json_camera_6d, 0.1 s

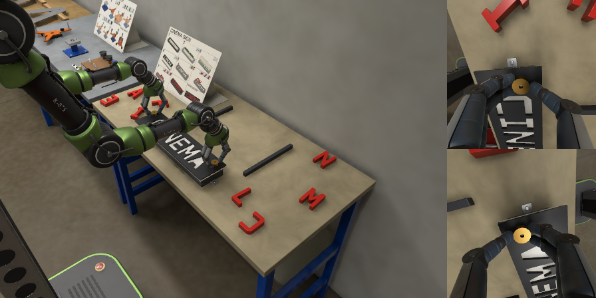R -31 45 1325, -7 79 61, -86 27 -44, 23, tips 0 -21 146, 12 19 146, -12 20 146. L -306 -165 1579, -8 79 61, 88 -24 42, 24, tips 0 22 145, 12 -19 147, -12 -19 146. Base. Camera 961, 0 -77 -64
{"right": {"position": [-0.031, 0.045, 1.325], "rotation": [0.513, 0.550, -0.659, -0.856, 0.269, -0.442], "gripper": 0.023, "thumb": [0.000, -0.021, 0.146], "index": [0.012, 0.019, 0.146], "middle": [-0.012, 0.020, 0.146]}, "left": {"position": [-0.306, -0.165, 1.579], "rotation": [-0.476, -0.563, 0.676, 0.876, -0.238, 0.419], "gripper": 0.024, "thumb": [0.000, 0.022, 0.145], "index": [0.012, -0.019, 0.147], "middle": [-0.012, -0.019, 0.146]}, "base": [0.000, 0.000, 0.000]}

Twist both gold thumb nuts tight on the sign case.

{"right": {"position": [-0.032, 0.046, 1.325], "rotation": [0.363, 0.597, -0.715, -0.929, 0.172, -0.328], "gripper": 0.021, "thumb": [0.000, -0.018, 0.144], "index": [0.012, 0.015, 0.145], "middle": [-0.012, 0.015, 0.145]}, "left": {"position": [-0.306, -0.165, 1.579], "rotation": [-0.319, -0.607, 0.728, 0.944, -0.137, 0.300], "gripper": 0.020, "thumb": [0.000, 0.016, 0.143], "index": [0.012, -0.015, 0.145], "middle": [-0.012, -0.015, 0.145]}, "base": [0.000, 0.000, 0.000]}
